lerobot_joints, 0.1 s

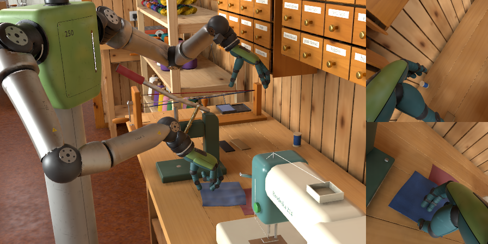R joints 40 21 -72 97 17 -65 48, 496 30 29, 0 0 -100, 90 43 0, 22, tips 15 28 124, 23 66 125, 6 65 125, -10 40 66, -21 39 59. L joints 36 53 -22 114 43 -90 39, 542 339 271, 0 0 -100, -99 -14 0, 96, tips 15 12 123, 21 -106 124, 4 -106 125, -13 -107 122, -28 -104 102. Camera 941 -1114 663, -39 86 -33, 92 39 -4
{"right_j1.pos": 39.9, "right_j2.pos": 20.5, "right_j3.pos": -71.8, "right_j4.pos": 96.8, "right_j5.pos": 17.3, "right_j6.pos": -64.8, "right_j7.pos": 47.7, "right_grip.pos": 23, "right_thumb_x.pos": 14.9, "right_thumb_y.pos": 28.1, "right_thumb_z.pos": 124.4, "right_index_x.pos": 23.5, "right_index_y.pos": 65.7, "right_index_z.pos": 125.2, "right_middle_x.pos": 6.0, "right_middle_y.pos": 65.4, "right_middle_z.pos": 125.4, "right_ring_x.pos": -10.1, "right_ring_y.pos": 39.7, "right_ring_z.pos": 65.7, "right_little_x.pos": -21.3, "right_little_y.pos": 38.9, "right_little_z.pos": 59.2, "left_j1.pos": 35.8, "left_j2.pos": 53.4, "left_j3.pos": -21.9, "left_j4.pos": 114.2, "left_j5.pos": 43.5, "left_j6.pos": -90.2, "left_j7.pos": 38.8, "left_grip.pos": 100, "left_thumb_x.pos": 15.0, "left_thumb_y.pos": 11.9, "left_thumb_z.pos": 123.1, "left_index_x.pos": 21.1, "left_index_y.pos": -105.6, "left_index_z.pos": 124.2, "left_middle_x.pos": 3.9, "left_middle_y.pos": -106.2, "left_middle_z.pos": 125.3, "left_ring_x.pos": -12.6, "left_ring_y.pos": -106.9, "left_ring_z.pos": 121.5, "left_little_x.pos": -28.1, "left_little_y.pos": -104.4, "left_little_z.pos": 102.2}

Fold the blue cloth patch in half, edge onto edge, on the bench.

{"right_j1.pos": 39.3, "right_j2.pos": 20.6, "right_j3.pos": -72.0, "right_j4.pos": 95.8, "right_j5.pos": 16.8, "right_j6.pos": -63.5, "right_j7.pos": 47.6, "right_grip.pos": 23, "right_thumb_x.pos": 15.0, "right_thumb_y.pos": 28.0, "right_thumb_z.pos": 124.4, "right_index_x.pos": 23.4, "right_index_y.pos": 65.3, "right_index_z.pos": 125.7, "right_middle_x.pos": 5.9, "right_middle_y.pos": 65.6, "right_middle_z.pos": 125.5, "right_ring_x.pos": -10.2, "right_ring_y.pos": 40.0, "right_ring_z.pos": 66.3, "right_little_x.pos": -20.9, "right_little_y.pos": 38.8, "right_little_z.pos": 59.5, "left_j1.pos": 35.8, "left_j2.pos": 53.4, "left_j3.pos": -21.9, "left_j4.pos": 114.2, "left_j5.pos": 43.5, "left_j6.pos": -90.2, "left_j7.pos": 38.8, "left_grip.pos": 100, "left_thumb_x.pos": 15.0, "left_thumb_y.pos": 11.9, "left_thumb_z.pos": 123.1, "left_index_x.pos": 21.1, "left_index_y.pos": -105.6, "left_index_z.pos": 124.2, "left_middle_x.pos": 3.9, "left_middle_y.pos": -106.2, "left_middle_z.pos": 125.3, "left_ring_x.pos": -12.6, "left_ring_y.pos": -106.9, "left_ring_z.pos": 121.5, "left_little_x.pos": -28.1, "left_little_y.pos": -104.4, "left_little_z.pos": 102.2}
